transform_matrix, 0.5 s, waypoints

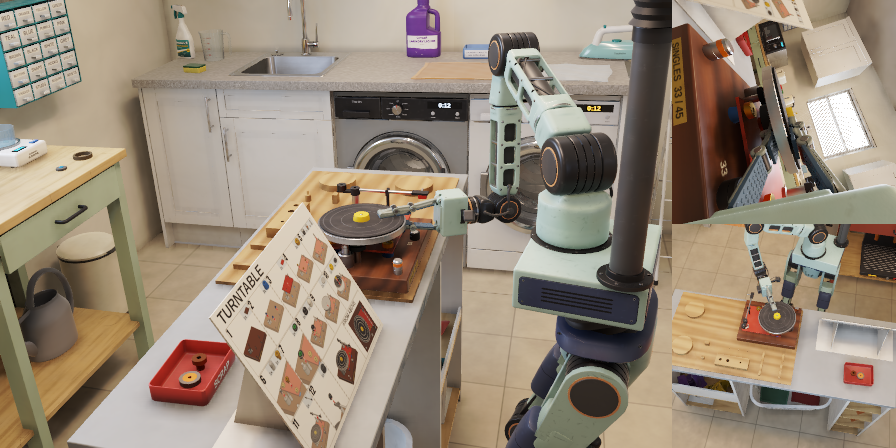R 447 -88 121, 79 61 3, -1 -3 100, 18. Base. Camera -154 1291 803, 43 -80 -42, -89 -45 -6
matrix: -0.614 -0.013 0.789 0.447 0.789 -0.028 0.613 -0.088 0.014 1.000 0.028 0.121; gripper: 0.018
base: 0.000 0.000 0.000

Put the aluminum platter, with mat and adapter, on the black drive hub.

matrix: -0.613 -0.012 0.790 0.446 0.790 -0.023 0.613 -0.087 0.011 1.000 0.024 0.118; gripper: 0.000
